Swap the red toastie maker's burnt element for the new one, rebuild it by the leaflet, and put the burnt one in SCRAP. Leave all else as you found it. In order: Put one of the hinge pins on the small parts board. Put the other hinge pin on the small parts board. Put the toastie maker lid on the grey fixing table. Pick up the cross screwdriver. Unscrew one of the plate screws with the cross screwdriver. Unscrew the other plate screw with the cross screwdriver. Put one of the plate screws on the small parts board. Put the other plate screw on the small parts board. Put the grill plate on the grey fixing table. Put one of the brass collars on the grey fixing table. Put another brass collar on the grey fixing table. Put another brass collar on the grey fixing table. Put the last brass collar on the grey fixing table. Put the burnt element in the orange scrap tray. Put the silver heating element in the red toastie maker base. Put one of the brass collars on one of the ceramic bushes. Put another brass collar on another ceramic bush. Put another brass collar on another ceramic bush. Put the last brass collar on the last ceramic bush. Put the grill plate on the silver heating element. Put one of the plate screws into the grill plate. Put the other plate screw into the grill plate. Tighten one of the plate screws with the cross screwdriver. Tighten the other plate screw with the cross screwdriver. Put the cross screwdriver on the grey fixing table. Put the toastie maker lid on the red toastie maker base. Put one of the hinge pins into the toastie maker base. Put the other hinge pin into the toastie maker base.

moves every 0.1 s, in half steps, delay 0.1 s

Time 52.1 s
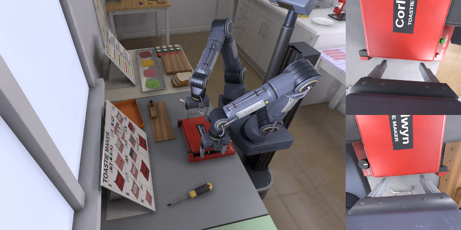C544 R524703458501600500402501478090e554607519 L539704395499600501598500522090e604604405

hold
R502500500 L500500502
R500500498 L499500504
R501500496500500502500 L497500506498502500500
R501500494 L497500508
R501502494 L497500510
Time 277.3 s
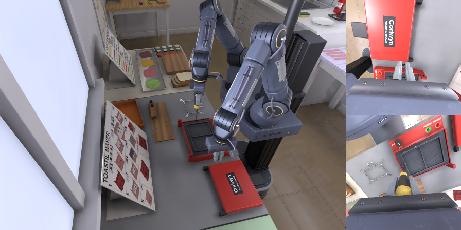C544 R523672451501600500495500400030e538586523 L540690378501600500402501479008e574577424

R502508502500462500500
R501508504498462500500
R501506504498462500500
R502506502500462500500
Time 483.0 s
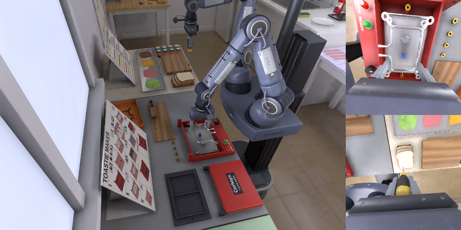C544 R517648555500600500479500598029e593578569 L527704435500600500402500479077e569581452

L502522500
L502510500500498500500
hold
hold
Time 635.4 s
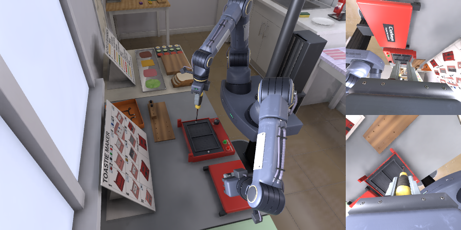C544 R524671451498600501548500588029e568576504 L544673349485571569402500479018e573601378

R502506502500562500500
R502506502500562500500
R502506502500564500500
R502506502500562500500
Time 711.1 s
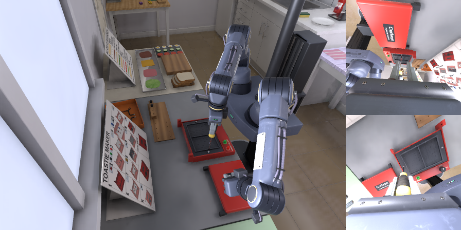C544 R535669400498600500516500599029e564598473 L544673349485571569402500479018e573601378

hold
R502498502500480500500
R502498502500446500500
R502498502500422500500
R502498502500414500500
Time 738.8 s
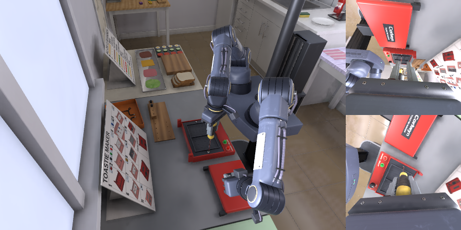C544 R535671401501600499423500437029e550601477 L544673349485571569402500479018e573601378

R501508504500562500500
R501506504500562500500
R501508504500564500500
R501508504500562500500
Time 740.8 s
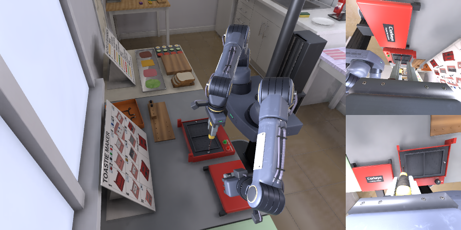C544 R535671401498600499491501600029e563598474 L544673349485571569402500479018e573601378

R502508500502564500500
R501508504500564500500
R501508506498562500500
R502508502500562500500
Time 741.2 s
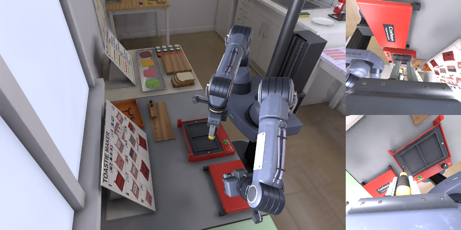C544 R535671401499600500535501594029e566598472 L544673349485571569402500479018e573601378

R502508500502562500500
R501506504500562500500
R502508502500562500500
R504508503500562502500
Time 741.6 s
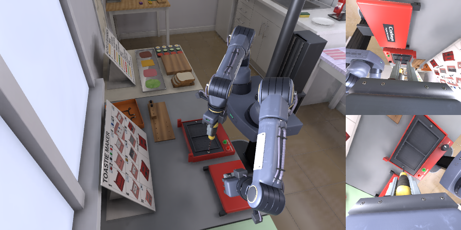C544 R535671401499600501571500571029e568599471 L544673349485571569402500479018e573601378

R503508505500562502500
R502508502500562500500
R502506502500562500500
R501508504500562500500
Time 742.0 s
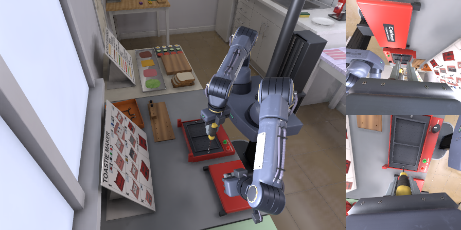C544 R535671400499600502594500534029e570600469 L544673349485571569402500479018e573601378

R501502504500546500500
R501496504500522500500
R501494504500500500500
R503494505500492502500
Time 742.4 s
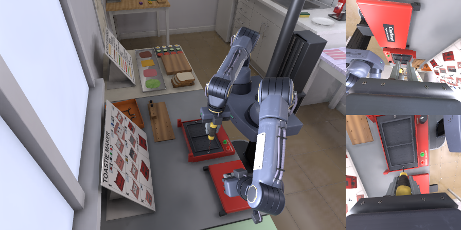C544 R535671401500600502599500516029e571600469 L544673349485571569402500479018e573601378

R501496504500492500500
R502494502
R500494502
R502492502
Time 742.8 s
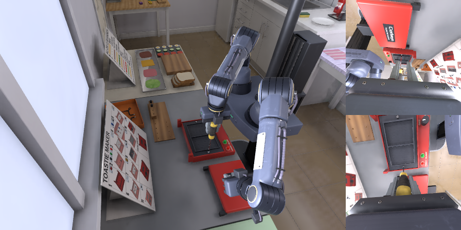C544 R535670401500600502598500519029e571600469 L544673349485571569402500479018e573601379

hold
hold
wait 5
R504498503500494502500
R504498503500462502500
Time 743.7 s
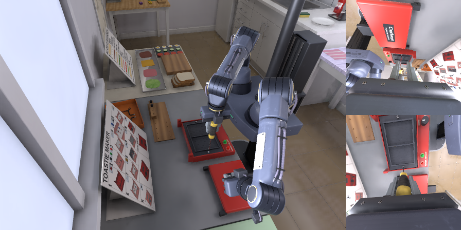C544 R535670401500600502598500520029e571599469 L544673349485571569402500479018e573601378

R502498502500426500500
R498498502500408498500
R500498502500406500500
R502498502500406500500
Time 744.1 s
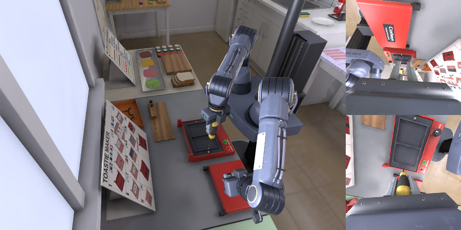C544 R535670401499600502576500565029e568599471 L544673349485571569402500479018e573601378

R504498503500404500500
R501498504500402500500
R502498502500402500500
R502498502500404500500
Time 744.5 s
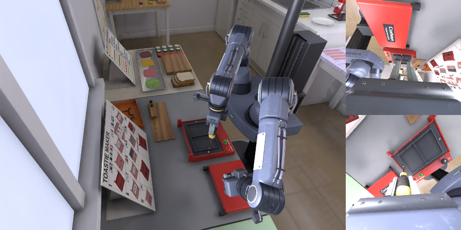C544 R535670401498600500519500598029e565598473 L544673349485571569402500479018e573601378

R502498502500404500500
R502498502500404500500
R502498502500404500500
R504498503500402500500
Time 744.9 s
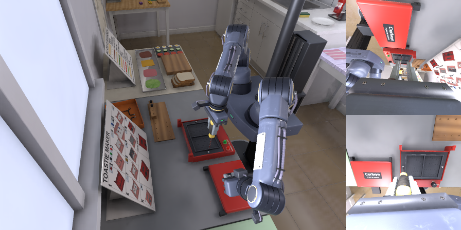C544 R535670401498600499452500588029e560598475 L544673349485571569402500479018e573601378

R504498503500406500500
R502498502500404500500
R501498504500404500500
R501498504500402500500
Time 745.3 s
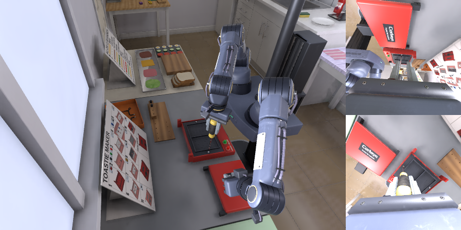C544 R535670401499600498408500539029e556598477 L544673349485571569402500479018e573601378

R501498504500404500500
R502498502500404500500
R502498502500406500500
R502498502500406500500
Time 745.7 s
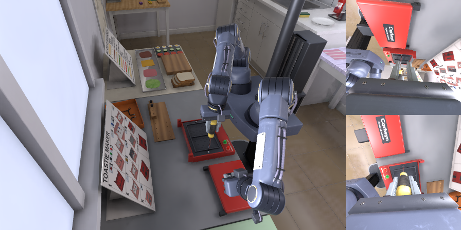C544 R535670401501600498404500471029e552600478 L544673349485571569402500479018e573601378

R502498502500404500500
R504498503500402500500
R502498502500404500500
R502498502500402500500
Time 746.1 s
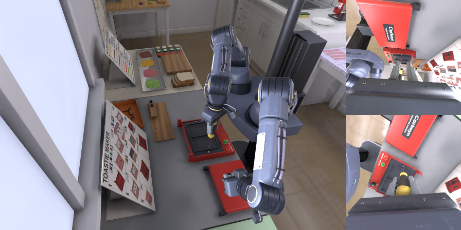C544 R535670401501600499444500417029e548602478 L544673349485571569402500479018e573601378

R502498502500404500500
R502498502500404500500
R503498505500410500500
R501498506498440500500
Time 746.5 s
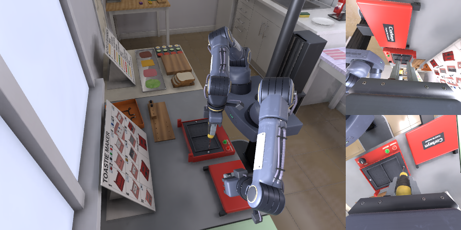C544 R535670401502600501509501400029e545604478 L544673349485571569402500479018e573601378

hold
hold
hold
hold
hold
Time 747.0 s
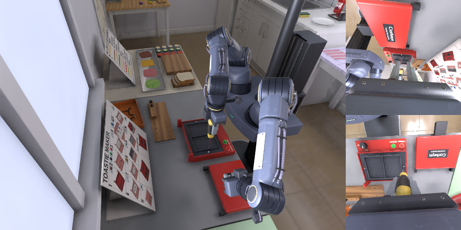C544 R535670401502600500526500403029e545604479 L544673349485571569402500479018e573601378

hold
hold
R502500500
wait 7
R502500502
R502504502
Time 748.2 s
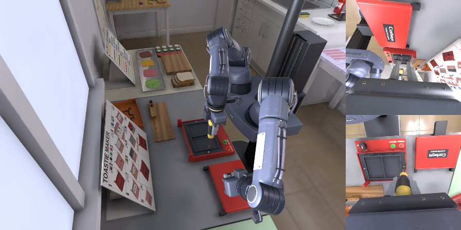C544 R535670401502600500526500403029e545604479 L544673349485571569402500479018e573601378

R501506504
R501504504
R501502504
R501504504
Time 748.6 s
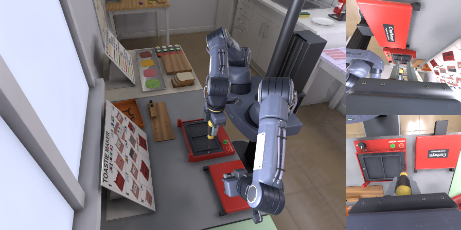C544 R535671401502600500526500403029e544604479 L544673349485571569402500479018e573601378

hold
hold
R502504500502498500500
hold
R502504502
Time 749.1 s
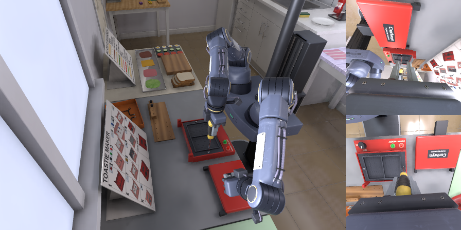C544 R535671401502600501526500404029e545605478 L544673349485571569402500479018e573601378

hold
R501504504
R502506502
hold
R501508504500514500500
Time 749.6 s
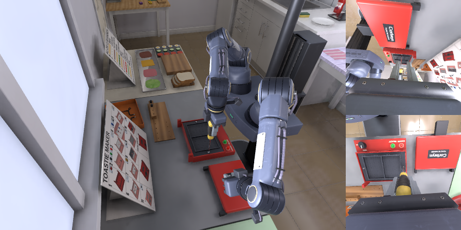C544 R535671401502600501526500404029e545605478 L544673349485571569402500479018e573601378

R501508504500536500500
R501508504500554500500
R502506500502562500500
R502508500502562500500
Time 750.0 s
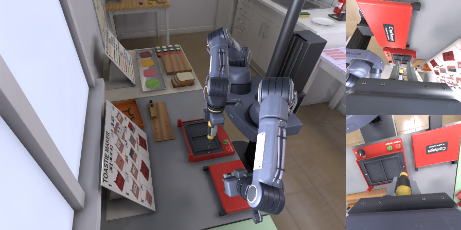C544 R535671401502600500500500400029e546604478 L544673349485571569402500479018e573601378

R501508504500562500500
R501508504500562500500
R501508504500562500500
R502506500502562500500
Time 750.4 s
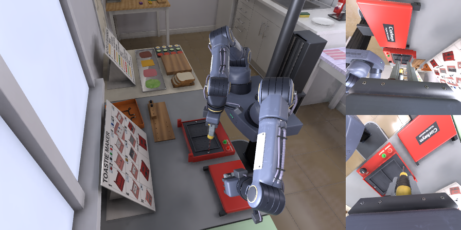C544 R535671401502600499458500409029e548602478 L544673349485571569402500479018e573601378

R501508504500562500500
R501508504500562500500
R501508504500562500500
R502506500502562500500
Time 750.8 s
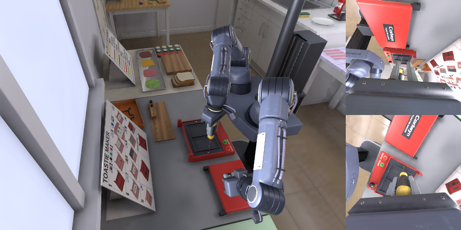C544 R535671401501600498424500435029e550601478 L544673349485571569402500479018e573601378

R502508500502564500500
R501508504500562500500
R501508504500562500500
R501508504500562500500
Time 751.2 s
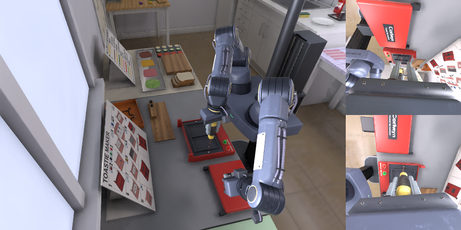C544 R535671401501600498403500474029e553600477 L544673349485571569402500479018e573601378

R501508504500562500500
R501508504500562500500
R501508504500562500500
R502508500502562500500
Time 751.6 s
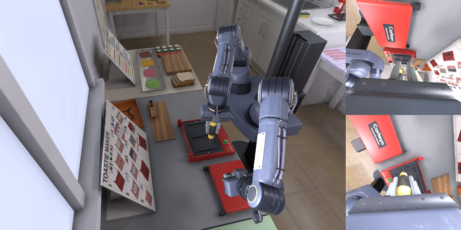C544 R535671401500600498401500517029e555598477 L544673349485571569402500479018e573601378

R502508500502562500500
R501508504500564500500
R501508506498562500500
R501508504500562500500
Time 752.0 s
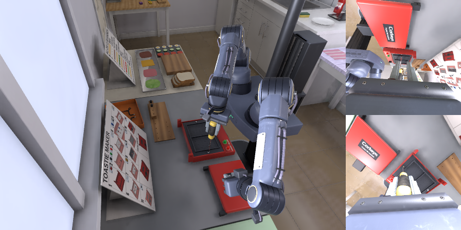C544 R535671401499600498418500557029e558598476 L544673349485571569402500479018e573601378

R502508500502562500500
R502506502502562500500
R501508504500564500500
R501508504500562500500
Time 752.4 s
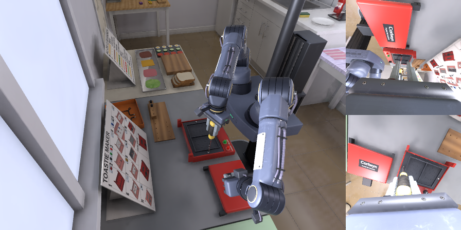C544 R535672400499600499449500586029e561598474 L544673349485571569402500479018e573601378

R501508504500564500500
R501508504500562500500
R501508504500562500500
R503508505500562500500
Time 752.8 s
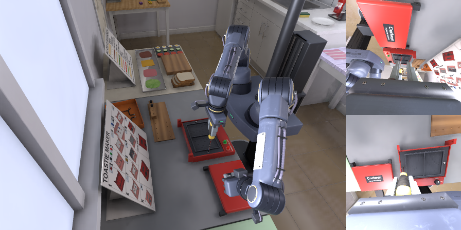C544 R535672401499600499490500600029e564598473 L544673349485571569402500479018e573601378

R503508505500562500500
R503508505500564500500
R504508503502562500500
R504508501502562500500
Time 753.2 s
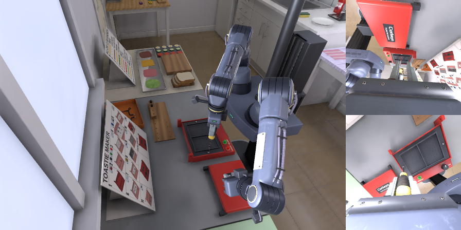C544 R535672401498600500533501594029e566598472 L544673349485571569402500479018e573601378

R503508505500562500500
R503508505500562500500
R503508505500562500500
R503508505500562500500
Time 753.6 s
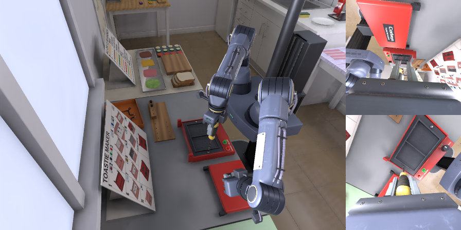C544 R535672401498600501570501571029e569599471 L544673349485571569402500479018e573601378

R503508505500562500500
R499508504500562498500
R500508500502562498500
R504502501502546500500
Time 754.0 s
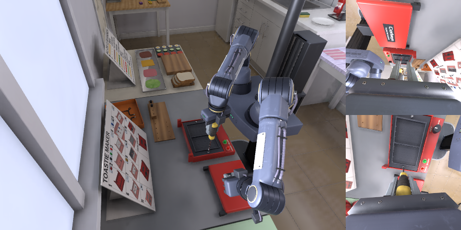C544 R535672401499600501593500536029e570600469 L544673349485571569402500479018e573601378

R504496503
R501496504500500500500
R502496502500492500500
R501496504500492500500
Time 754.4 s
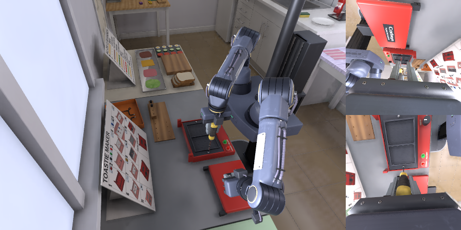C544 R535671401499600502597500523029e571600469 L544673349485571569402500479018e573601378

R502494502
R501492504
R502494502
R502494502
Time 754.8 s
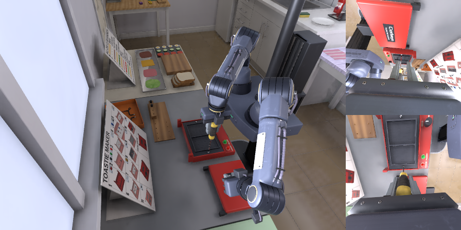C544 R535671401499600502597500526029e571600469 L544673349485571569402500479018e573601379

hold
hold
hold
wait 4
R502498502500480500500
